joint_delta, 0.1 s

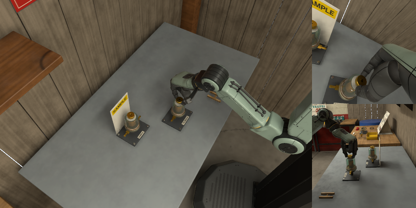R joints 10 -6 131 -16 -91 22, 483 -108 144, 0 0 -100, 80 -60 0, 14, tips 19 33 149, 21 76 151, 8 54 83, -13 50 75. Torso joints 766. Camera 414 504 974, 16 -55 -82, -96 -27 0

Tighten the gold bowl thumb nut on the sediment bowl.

R499501499499499501504t503497500i499504500m500500500r500500499
